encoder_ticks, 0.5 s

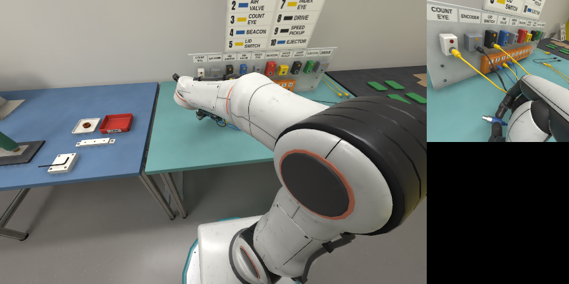R joints -22 -2 116 -64 59 103, 615 95 900, 35 18 -92, 46 -89 0, 0, tips 24 50 155, 26 79 157, 10 64 89, -14 61 79, -31 59 72. Torso joints 322. Base. Head -8 49. Camera 18 146 1386, 65 -9 -75, -14 -99 0
1796,2027,3370,1324,2719,3223,0,24,50,155,26,79,157,10,64,89,-14,61,79,-31,59,72,322,0,0,2048,1960,2601

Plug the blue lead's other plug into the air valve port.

1807,1942,3376,1306,2884,3180,0,25,60,151,28,69,152,10,64,89,-14,62,79,-31,59,71,322,0,0,2048,1961,2601
